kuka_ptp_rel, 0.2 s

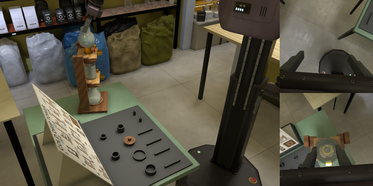R joints 77 105 -75 93 -70 -12 123, 387 -673 442, 32 -32 -89, -71 -70 0, 45. L joints -55 23 -14 144 19 -67 8, 255 198 255, 34 -1 -94, 0 -100 1, 110. Torso joints 896. Base. Camera 1144 289 866, -64 -53 -56, -63 77 0

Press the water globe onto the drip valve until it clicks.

R: PTP_REL {A1 0.11, A2 0.00, A3 0.43, A4 0.01, A5 -0.53, A6 -0.01, A7 0.01}
R: GRIP(35.0)
L: PTP_REL {A1 -0.06, A2 -0.06, A3 0.05, A4 0.01, A5 -0.06, A6 0.04, A7 -0.02}
